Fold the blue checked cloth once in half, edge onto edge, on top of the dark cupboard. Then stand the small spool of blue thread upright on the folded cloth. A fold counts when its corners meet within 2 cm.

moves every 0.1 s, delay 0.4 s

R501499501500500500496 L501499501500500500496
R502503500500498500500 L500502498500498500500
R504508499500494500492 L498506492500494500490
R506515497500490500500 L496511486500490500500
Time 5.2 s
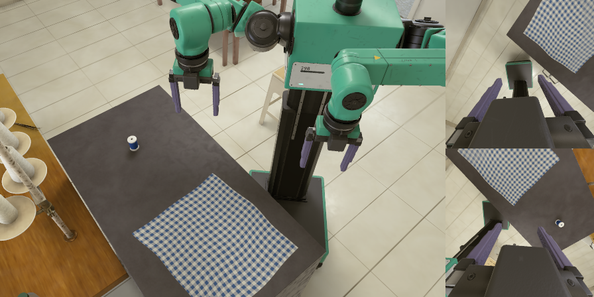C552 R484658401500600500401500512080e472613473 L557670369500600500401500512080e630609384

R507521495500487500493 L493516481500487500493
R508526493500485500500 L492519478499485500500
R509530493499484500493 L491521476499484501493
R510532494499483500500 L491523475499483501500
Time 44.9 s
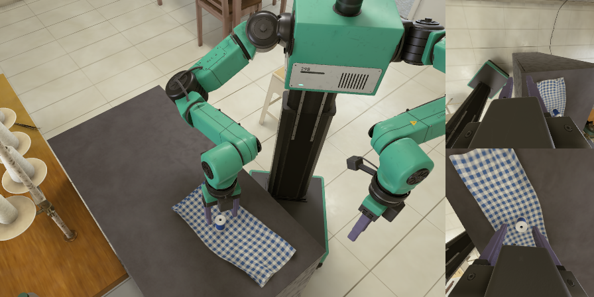C552 R499705355500600500405500469055e476661425 L575688336489599490426486434028e642616383

hold
hold
hold
hold
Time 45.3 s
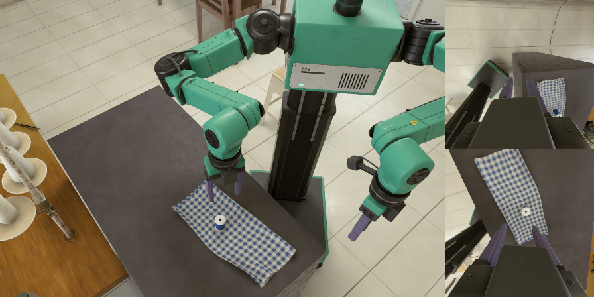C552 R501688363500600499405500469055e470648428 L575688336489599491426486434028e642616383

hold
hold
hold
hold
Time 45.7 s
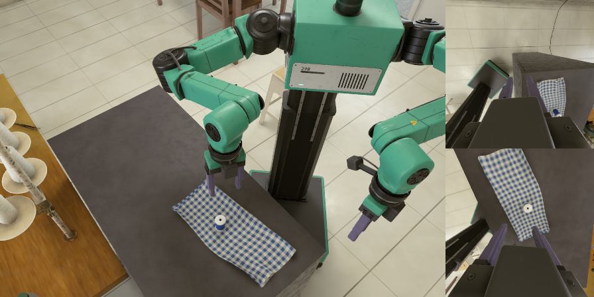C552 R501687364500600500405500469055e470647429 L575688336489599491426486434028e642617383

hold
hold
hold
hold
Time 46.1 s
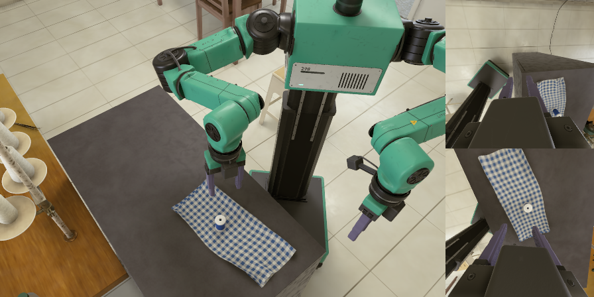C552 R501687364500600500405500469055e469647429 L575688336489599490426486434028e642616383

hold
hold
hold
hold
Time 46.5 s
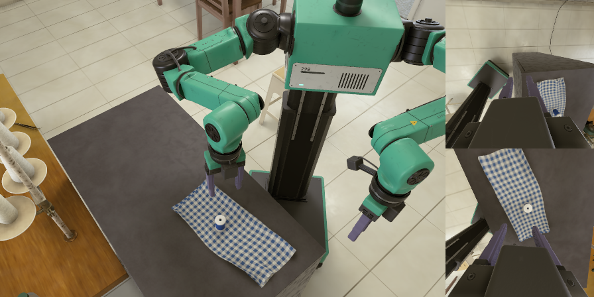C552 R501687364500600500405501469055e469647429 L575688336489599491426486434028e642616383

hold
hold
hold
hold
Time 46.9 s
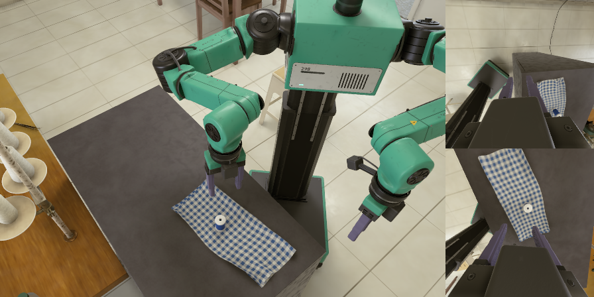C552 R501687364500600500405500469055e469647429 L575688336489599490426486434028e642616383

done
